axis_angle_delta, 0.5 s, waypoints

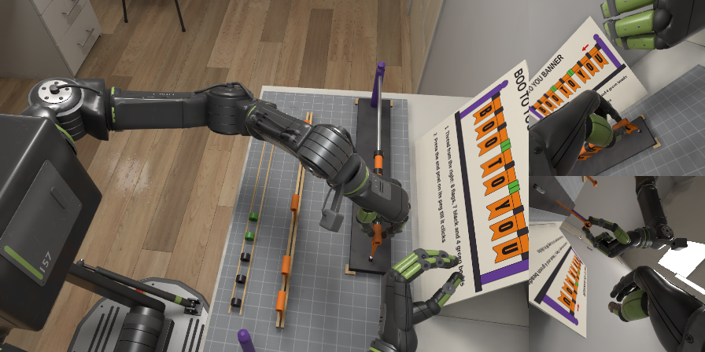R 734 7 238, 83 55 12, -56 79 27, 6, tips 15 36 124, 21 58 125, 4 58 125, -13 58 122, -28 60 109. L 647 117 135, 0 0 -100, -100 -1 0, 2, tips 16 -34 124, 16 -58 125, 6 -45 63, -10 -43 56, -21 -42 51. Base. Camera 561 -283 844, -16 57 -81, 98 17 -7

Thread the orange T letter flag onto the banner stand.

right position: 0.0 0.0 0.0; rotation: -0.95 0.23 -0.21 0.1; gripper: 0.7; index: 0.0 -0.1 0.0; middle: 0.0 0.0 0.0; ring: 0.0 0.0 0.0; little: 0.0 0.0 0.0
left position: -0.1 3.0 0.0; gripper: 0.0; thumb: 0.1 -1.2 -0.3; index: 0.1 1.1 -0.4; middle: 0.0 0.0 0.0; ring: 0.0 0.0 0.0; little: 0.0 0.0 0.0
base: 0.0 0.0 0.0
